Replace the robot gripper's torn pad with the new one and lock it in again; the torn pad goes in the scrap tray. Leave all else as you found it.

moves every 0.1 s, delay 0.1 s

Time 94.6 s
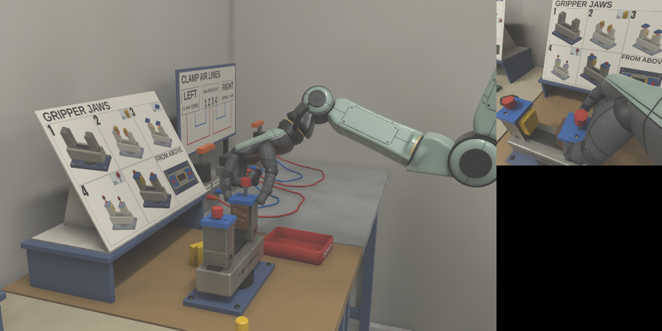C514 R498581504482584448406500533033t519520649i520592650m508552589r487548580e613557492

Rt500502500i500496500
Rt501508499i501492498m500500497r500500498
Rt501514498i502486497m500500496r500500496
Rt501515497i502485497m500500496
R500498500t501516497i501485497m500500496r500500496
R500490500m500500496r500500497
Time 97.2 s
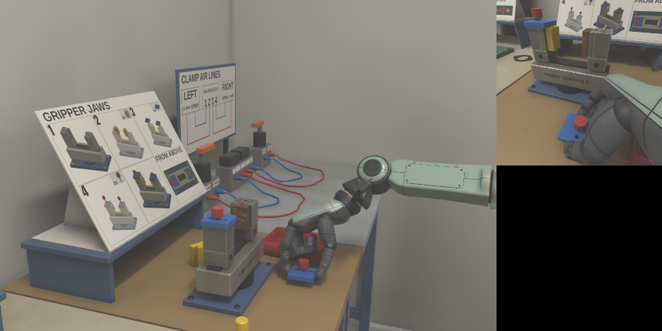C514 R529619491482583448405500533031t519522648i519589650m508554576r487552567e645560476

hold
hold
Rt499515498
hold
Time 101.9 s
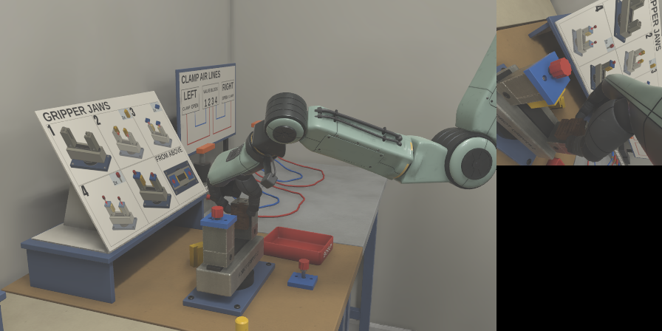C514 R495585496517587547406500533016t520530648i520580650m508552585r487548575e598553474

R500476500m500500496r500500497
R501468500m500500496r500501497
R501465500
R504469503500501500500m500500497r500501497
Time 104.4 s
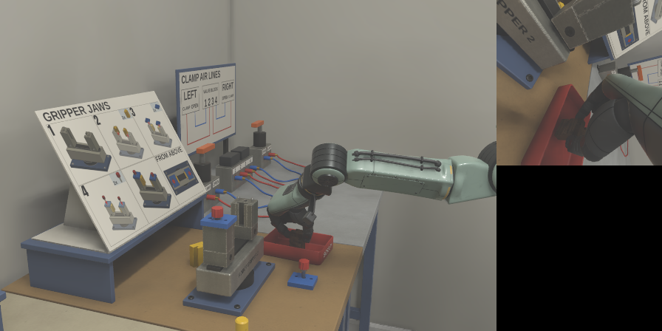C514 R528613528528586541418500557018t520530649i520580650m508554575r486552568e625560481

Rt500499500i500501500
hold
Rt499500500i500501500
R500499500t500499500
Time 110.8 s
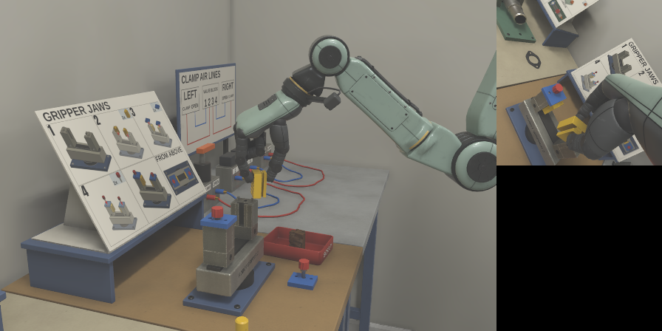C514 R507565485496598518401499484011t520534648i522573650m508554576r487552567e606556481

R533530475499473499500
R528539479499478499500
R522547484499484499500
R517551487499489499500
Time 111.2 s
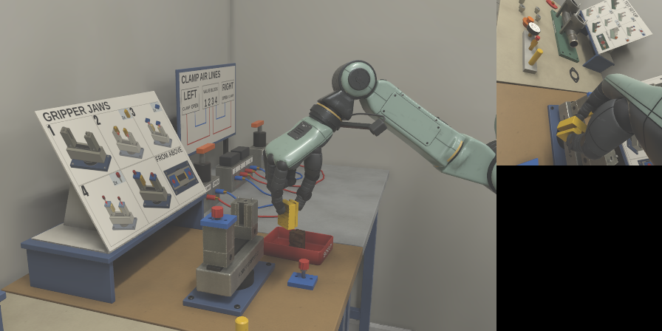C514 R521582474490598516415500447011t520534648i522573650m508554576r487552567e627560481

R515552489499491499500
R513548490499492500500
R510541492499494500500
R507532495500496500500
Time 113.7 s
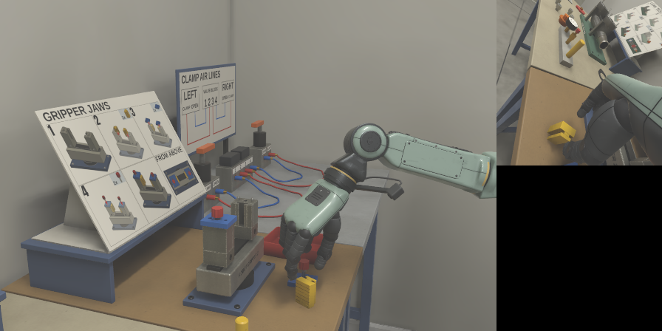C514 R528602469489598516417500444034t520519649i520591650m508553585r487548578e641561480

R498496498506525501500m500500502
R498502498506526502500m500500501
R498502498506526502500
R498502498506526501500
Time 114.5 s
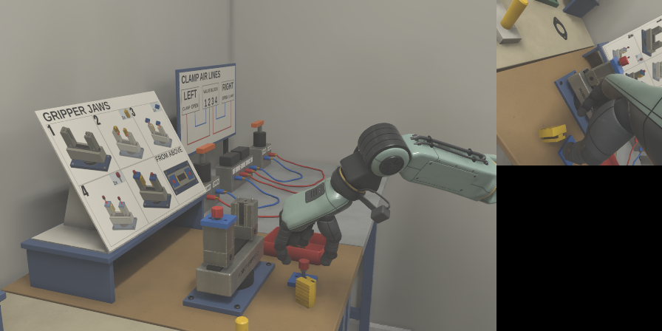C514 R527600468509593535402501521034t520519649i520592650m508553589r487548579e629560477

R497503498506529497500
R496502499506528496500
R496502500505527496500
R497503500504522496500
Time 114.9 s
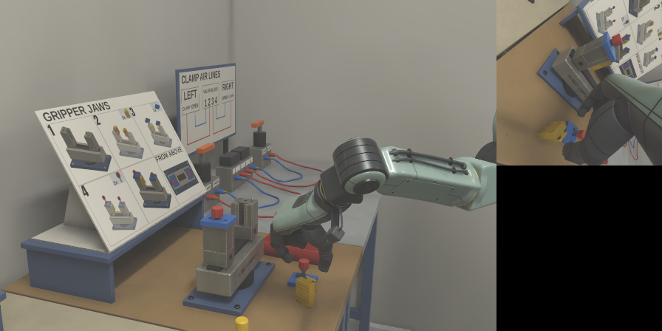C514 R526601468528589536420500560034t520519649i520592650m508553589r487548579e612557468

R498503500504516497500
R499501500502510498500
R500500500
hold
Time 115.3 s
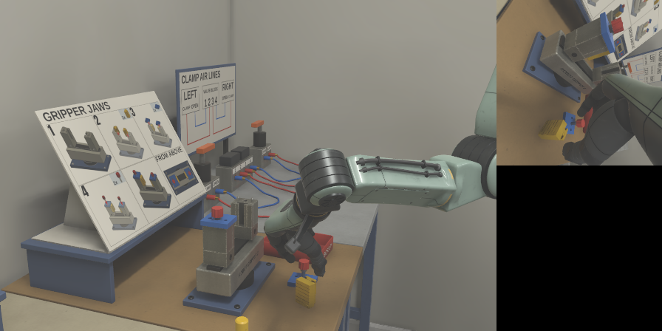C514 R526602468538587532435500576034t520519649i520592650m508553589r487548579e605554465

hold
R500501500
R500508500
R500514500500501500500t500502500i500497500
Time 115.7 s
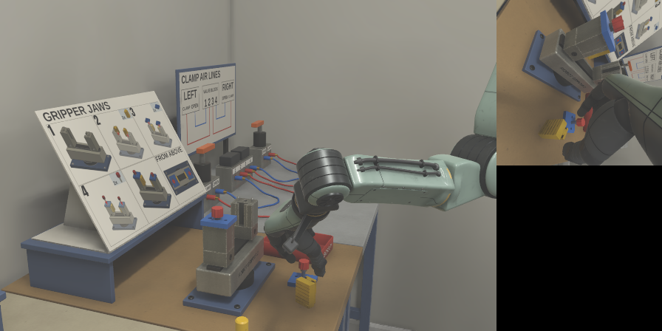C514 R526603468538587532435500576034t520519649i520592650m508553589r487548579e605554465

R501517501t500505500i500494500
R500518501t500505500
R500518500t500505500i500494500
R500514500t500504500i500494500
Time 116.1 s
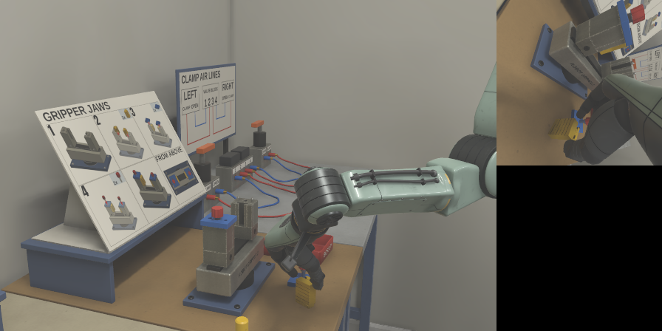C514 R526611468539587532436500576026t520524649i520586650m508553589r487548579e604554465

R500508500t500504500i500493500
Rt499504500i500493500
Rt499504500i500493500
Rt500501500i500497499
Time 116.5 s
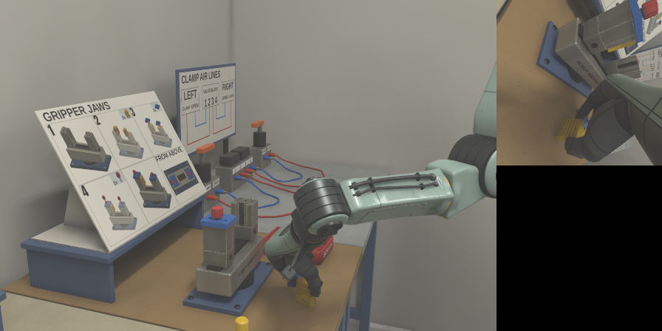C514 R526613468538587532436500576019t519528649i520580651m508553589r487548579e604554465

Rt501511497i502488496m500500498r500500499
Rt502522494i503478493m500500496r500500496
Rt503530491i505473490
Rt503528492m500500496r500500496
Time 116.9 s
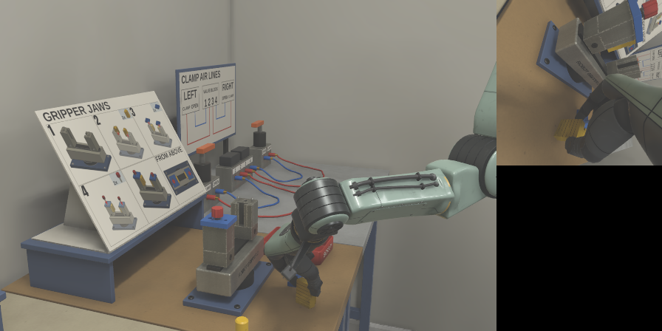C514 R526613468538587532435500576017t520529648i521578650m508553586r487548576e605554465

R500498500t503528492m500500496r500500497
R500490500i503473490m500500496r500500497
R500480500501499500500m500500496r500501497
R497468502502497501500
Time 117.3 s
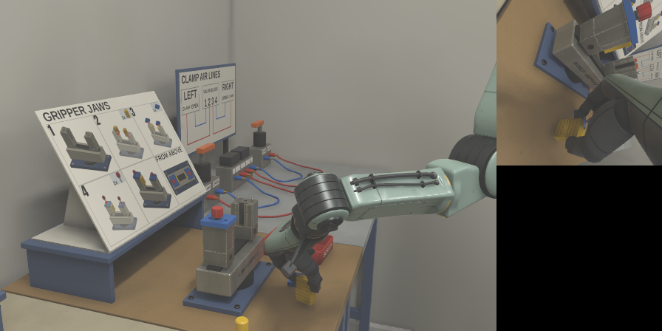C514 R526609468538587533435500576017t519529648i521578650m508553581r487549572e605554465

R494460505504495501500m500500497r500501497
R488458510506492502500m500500497r500501497
R482460514508489503500
R480461516509487503500t504528492m500501498r500501498
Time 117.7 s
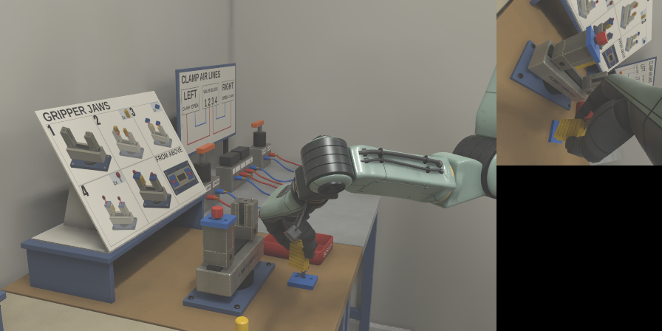C514 R521591472530585543427492567017t519529648i521578650m508553577r487550569e606555465

R479461517509487503500
R479461518509487503500
R479462518509487504500
R478466519509486505500
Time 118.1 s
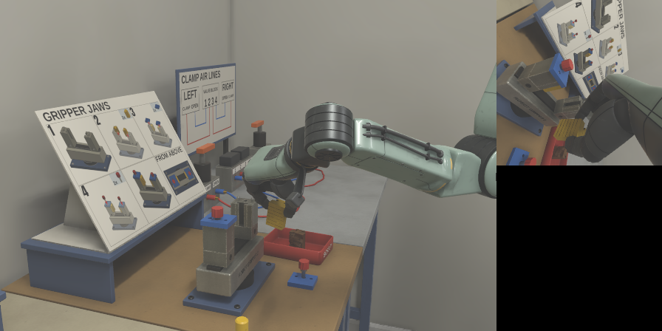C514 R512576479518580557417482552018t520529648i521578650m508554576r487551567e606555466

R476472521510485505500
R475485521509485505500
R477498520507486506500
R485509514505491504500
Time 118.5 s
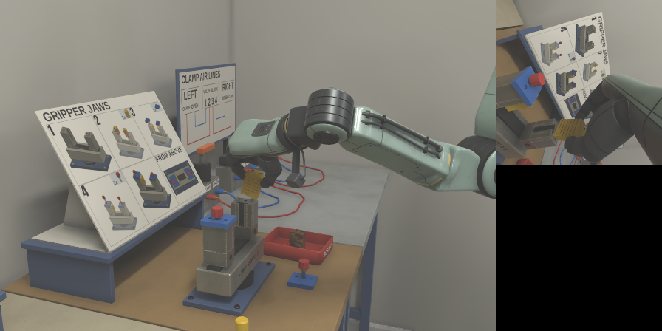C514 R499566490497572569409469528018t520529648i521578650m508554576r487551567e609556471

R493514506502495503500
R498511501
hold
hold
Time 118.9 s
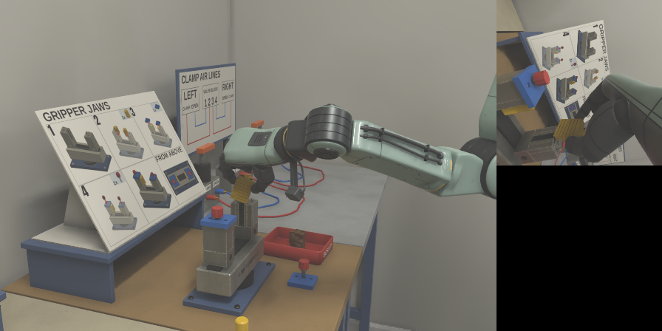C514 R497570491492571570409467523018t520529648i521578650m508554576r487551567e611557472

hold
R498506501501504500500
R497510502502507500500
R497508501
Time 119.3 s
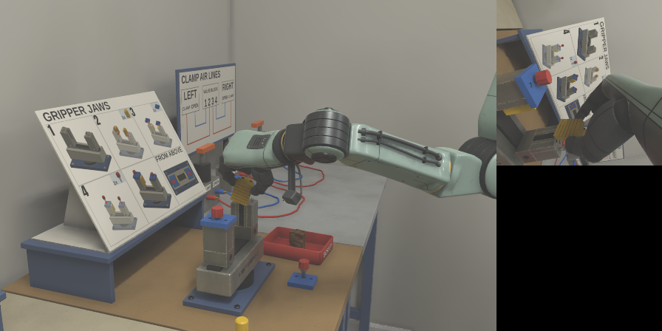C514 R497572492495570571410466527018t520529648i521578650m508554576r487551567e610557472

R499504500
R501501502
R502500503
R502499504499501500500
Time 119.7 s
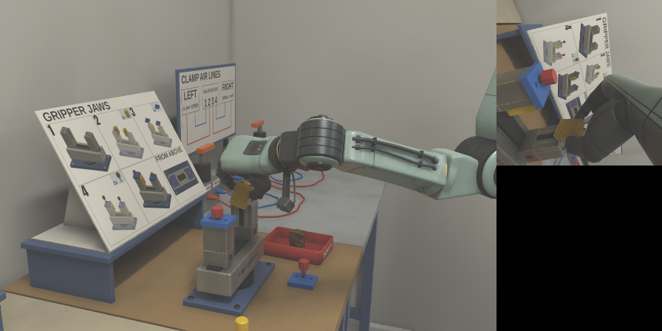C514 R497573492496569572410466528018t520529648i521578650m508554576r487551567e609556471

R501499505498501501500
R501500505496500501500
R503501504494500502500
R504501503492500501500
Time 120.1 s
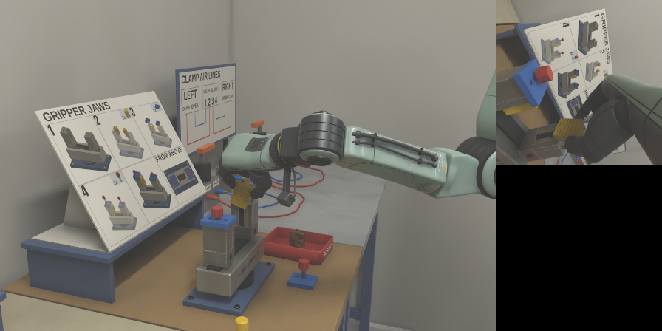C514 R497573494496573569411466530018t521529648i521578650m508554576r487551567e609557472

R504500503492500499500
R501500502492500497500
R499502502492501494500
R497502503493501491500
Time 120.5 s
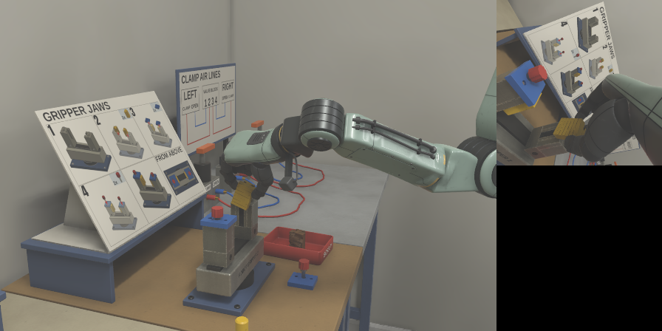C514 R498574495499581558410474535017t521530649i521578650m508554576r487551567e608556473

R495504503493501488500
R493505504494502486500
R492506504495502486500
R493506503496502489500
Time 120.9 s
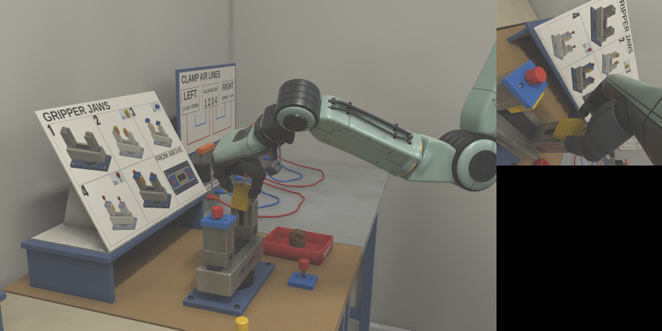C514 R495576496515585551408494538017t521530649i521578650m508554576r487551567e597552473

R495504501497501493500
R497501501
R499500501499500499500
hold
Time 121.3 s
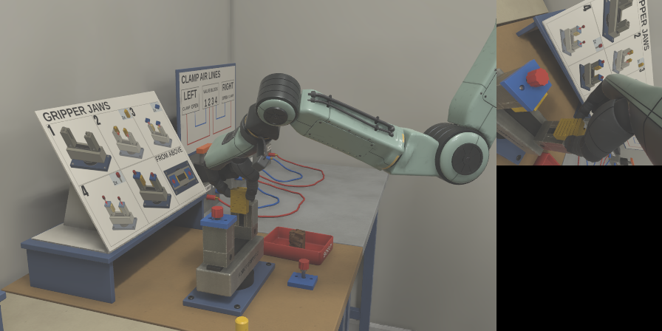C514 R494576496521585548408501539017t521530649i521578650m508554576r487551567e593550473

hold
hold
R499509500501500500500
R499518501
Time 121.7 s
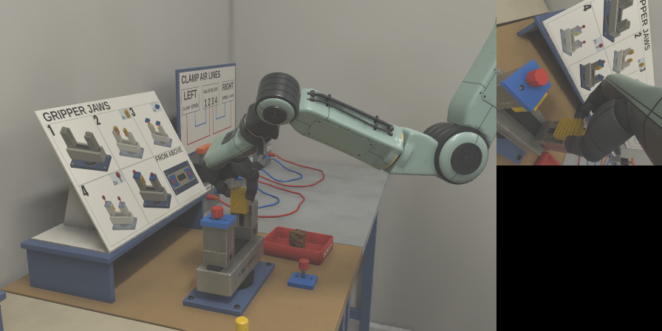C514 R494577496521585548408501539017t521529649i521578650m508554576r487551567e593550473

R499522501500500499500
R500520501500500499500
R500513501
hold
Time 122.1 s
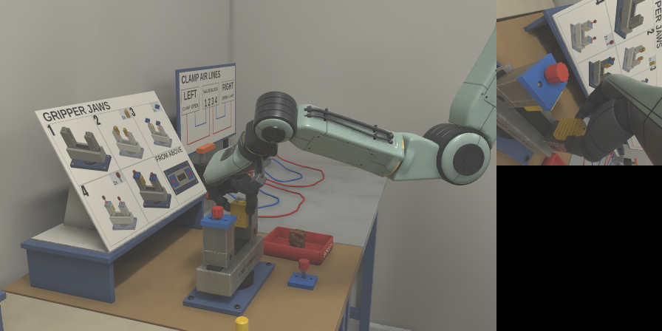C514 R494585496523584549408502539017t521529649i521578650m508554576r487551567e593551473

hold
R500501501t501521495i503479494r500501500
R500500501t500507499i501493499r500501500
Rt500499500i500501500r500499500
Rr500499500
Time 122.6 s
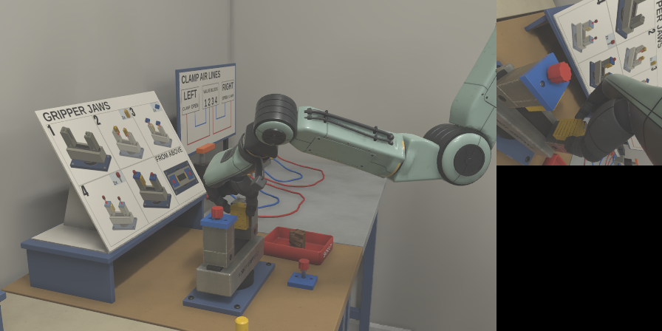C514 R494585496523584549408502539020t521527649i521579650m508554576r487551567e594551473

R500500501
R500499501t500500499i500501500
R500497500t500498500i499503500
R500493500t500495500i499509500m500499504r500499504
R500485500t499491500i499513499m500500507r500499506
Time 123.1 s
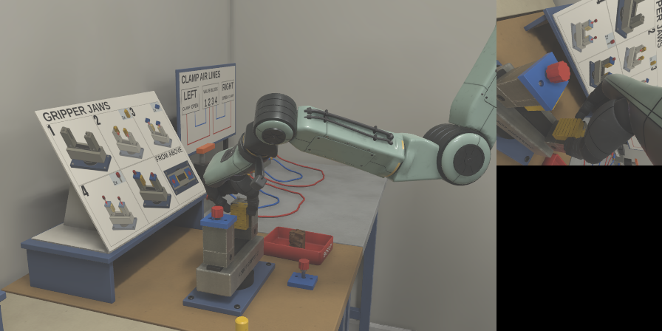C514 R494585496523584549408502539022t521526648i521581650m508554576r487551567e594551473

R502478500498500501500i500511500m500500507r500498507
R509475500490499504500t499497500i500505500m500500507r500499507
R516476501483499507500m500499506r500499506
R521479501478499509500m500499505
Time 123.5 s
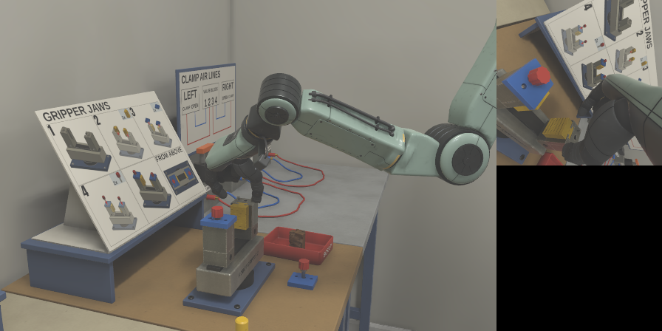C514 R496576496520588543408502538037t520518649i520594650m508553585r487548576e594551474

R522483501476499510500
R522486501477498510500
R520488501478498509500
R516490500482499507500
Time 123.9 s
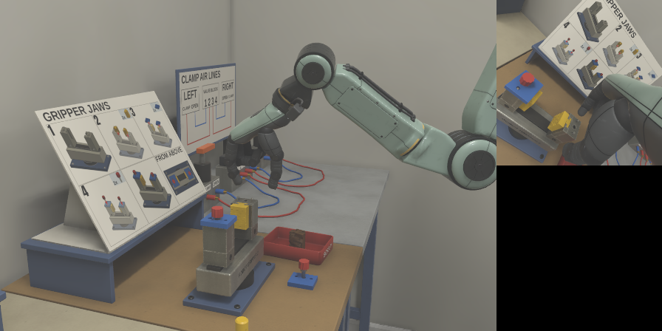C514 R505568495503600508406500535036t520518649i520594650m508552589r487548579e608556482

R511493500487499505500
R506497500493500502500
hold
hold
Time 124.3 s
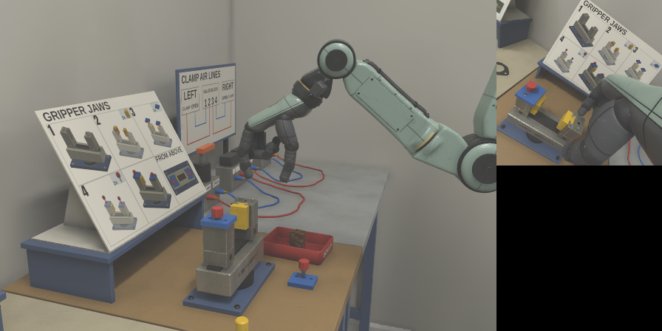C514 R509566495497600492406500534036t520518649i520594650m508552589r487548579e611557484

hold
hold
Rt500497501i500505501
Rt500487502i499515502
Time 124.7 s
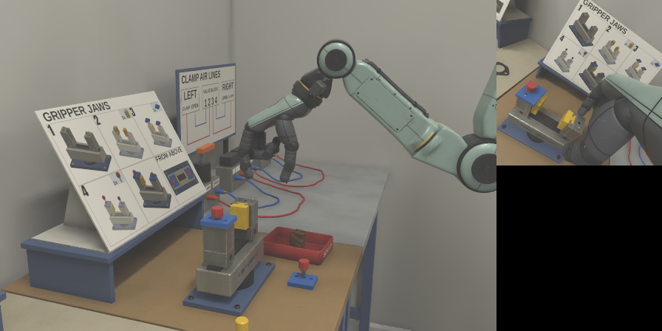C514 R509566494497600492406500534037t519517649i520595650m508552589r487548579e611557484

Rt500477500i500521500
Rt500475498i500523497
Rt500482497i501516497
hold
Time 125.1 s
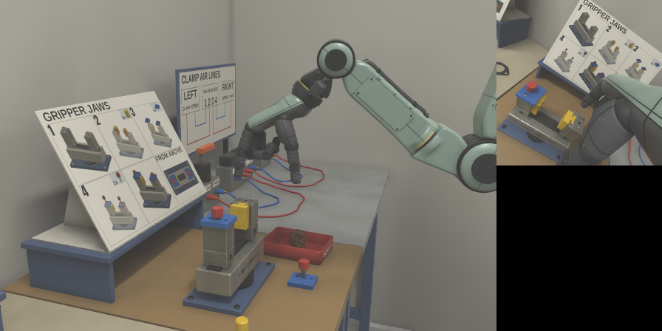C514 R509566494497600492406500534076t519492649i519621649m508552589r487548579e611557484

hold
hold
R503500499498506501500t500506501i500498500
R507500499497513503500t500510501i499495501
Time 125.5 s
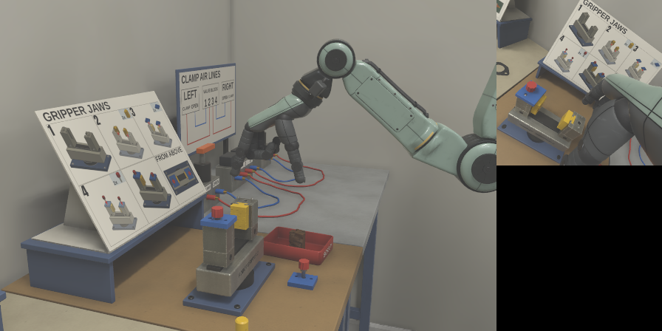C514 R509566494497600492407500536082t519487647i520625648m508552589r487548579e611557484

R512502498496521504500t500512501i499493501
R516504497494526505500t500511500i500491501
R518511496494529505500t500510500i500490501
R518517496495530506500t500510500i500490500
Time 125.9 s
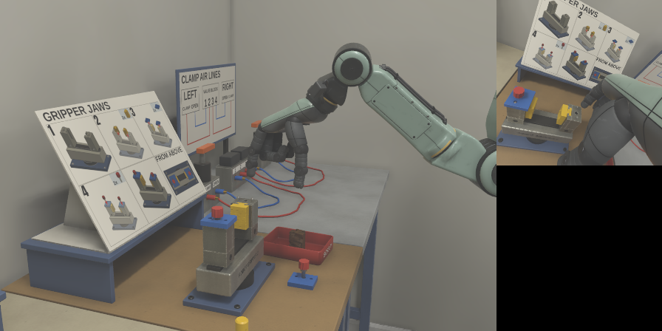C514 R515568493485598486428498569059t520504649i519613650m508552589r487548579e622560481

R518523495496529506500t500509497i500490500
R518527495497527507500t500509491i500490496
R517532495498526507500t500504494i500490490
R517536495498525507500i500495494
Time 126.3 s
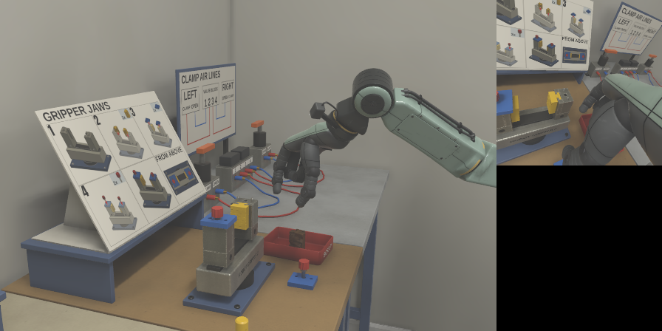C514 R523580491469595491463496593040t520515642i520598645m508552589r487548579e634561480

R517538495498525507500t500501497i501497493
R516539494498525506500t500504497i500499500
R516540494499525506500t500509496i500494500m500500498r500501498
R516540494499525507500t500502499i500498499m500501500r500500501
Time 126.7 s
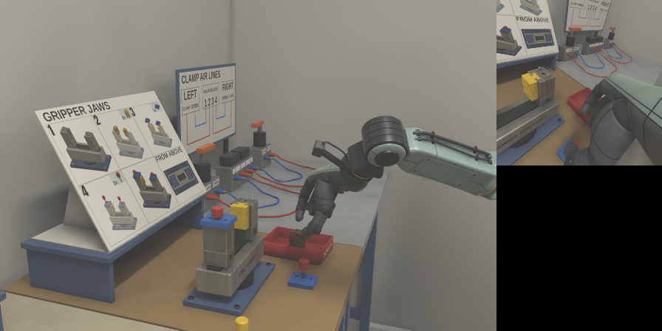C514 R529594489459591501496497600036t520518639i520595641m508552589r487548579e639561480

R516540494498525507500t500503500i501495498m500500498r500500499
R514534495498521506500t500507499i501492497m500500496r500500496
R510525497499516504500t500509499i501492498r500500496
R506514499499509501500t500494499i499506500m500500503r500500503
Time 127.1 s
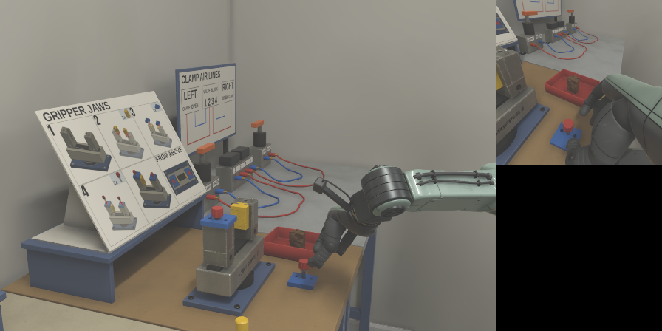C514 R535611488452586517532499595023t520527638i521585638m508552585r487548575e636561480

R502505499
Ri499508500
hold
R499500501t499499500
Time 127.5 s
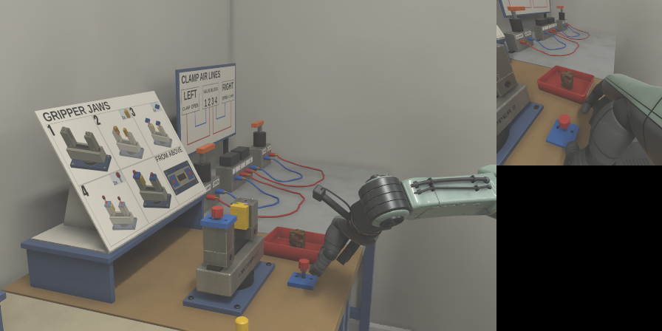C514 R536613488453587517535500594036t520518637i520594638m508552589r487548580e635561479

R493504503t500500499
R487510505t500500499
R484514507
R484517507t500501498i500499498
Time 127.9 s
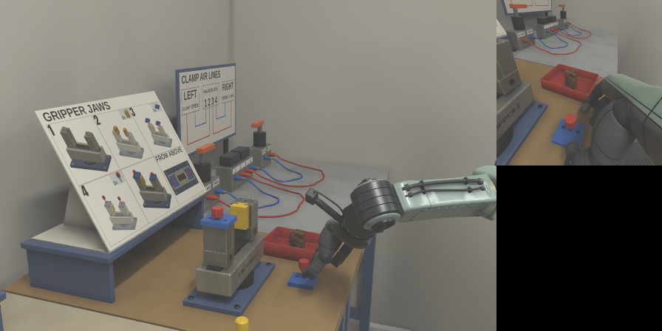C514 R532616489453587517535500594037t520518636i520595638m508552589r487548580e633561479

R488517505t502505492i502496492
R495515502t502505493i502495493
R499512500t501505496i501495496
R500509500t501503499i501495499
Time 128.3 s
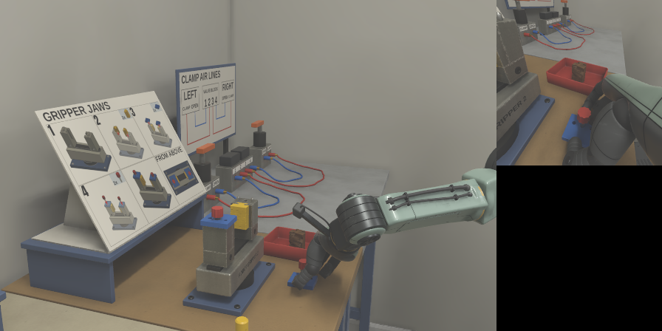C514 R528623491453587517534500594029t522523629i522590631m508552589r487548580e628560477

R500507500
R500507500500499500500t499497502i500498500
Rt499500502i500498500m500500499r500500499
R501504500t499503501i500496499m500500497r500500497
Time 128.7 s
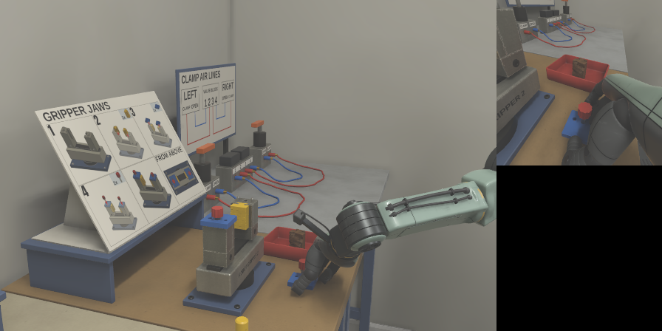C514 R528625491453586517534500594028t522523630i522587631m508552589r487548580e628560477

Rt499504499i500495498m500500496r500500496
Rt500506497i501493498m500500496r500500496
Ri501493499m500500496r500500497
Rt499507498i501492499m500500496r500500497
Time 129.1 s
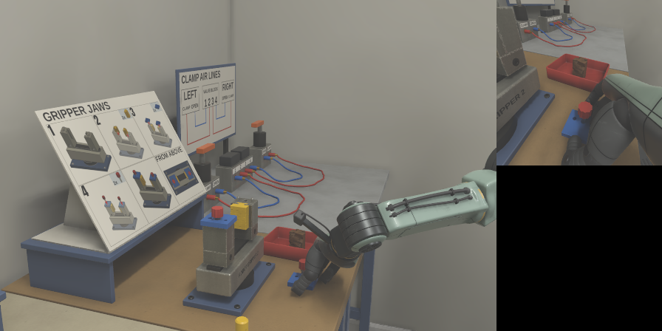C514 R528625491453587517534500594026t523524629i522587630m508553584r487549575e628560477

Rm500500496r500500497
Rt499507498i501491498m500500496r500501497
R500502501m500500496r500501497
R500495501
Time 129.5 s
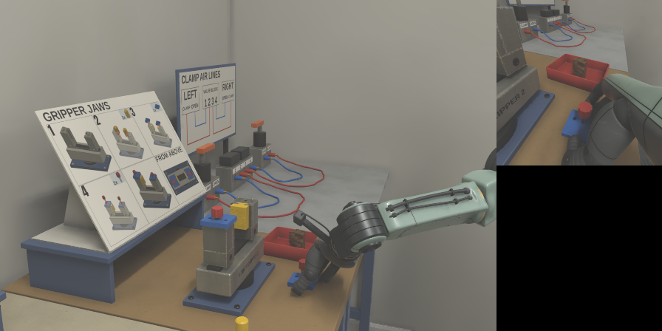C514 R528625491453587517534500594026t523524629i522586630m508553579r487549571e628560477

R500485501m500501498r500501497
R499474501
R499467501
R497460502m500501499r500501499
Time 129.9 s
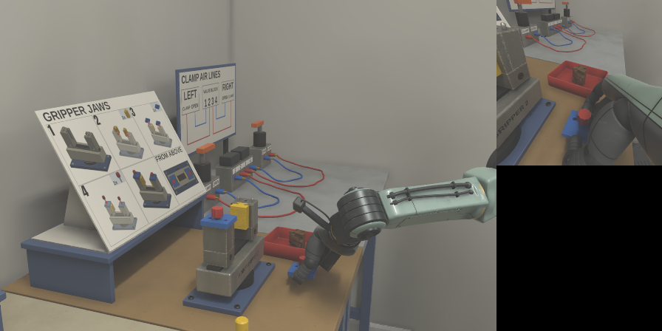C514 R528615491453587517534500594027t522524629i522587630m508554577r487550568e629560477

R495455502
R495452502
R495452503
R493453504
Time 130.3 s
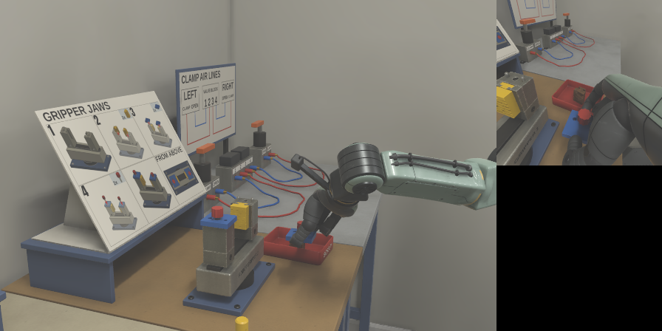C514 R526595492453587516533500594027t522524629i522587630m508555576r487551568e627560477

R489454504
R480460508
R470469512
R461481515
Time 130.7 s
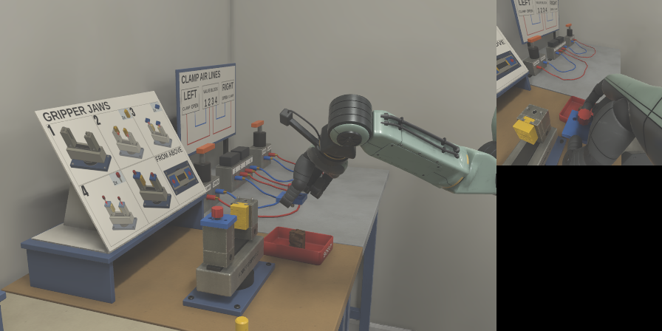C514 R519579495453587516534500594027t522524629i522587630m508555576r487551567e620559476

R457492517
R460498517
R465501514
R477506509
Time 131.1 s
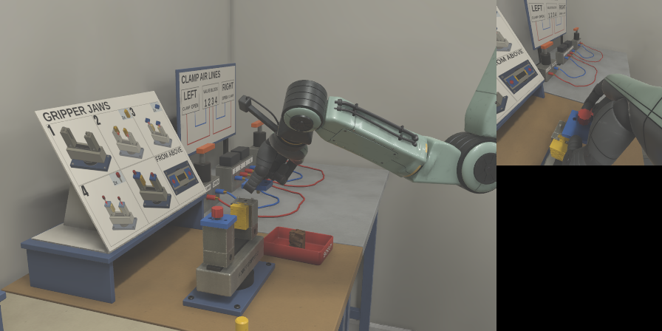C514 R501575502454587517534500594027t522524629i522587630m508555576r487551567e604555475

R489511504
R496509501
R499503500500500501500
hold
